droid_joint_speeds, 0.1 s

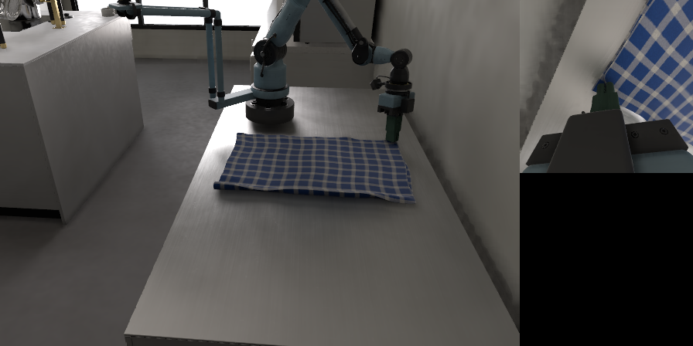R joints -20 30 139 -5 87 22, 385 120 24, 9 -7 -99, -4 -100 7, 2. Camera 1011 -885 540, -67 56 -49, 64 77 0

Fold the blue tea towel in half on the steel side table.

[-0.02, -0.06, -0.08, -0.06, 0.02, 0.01, 1.00]
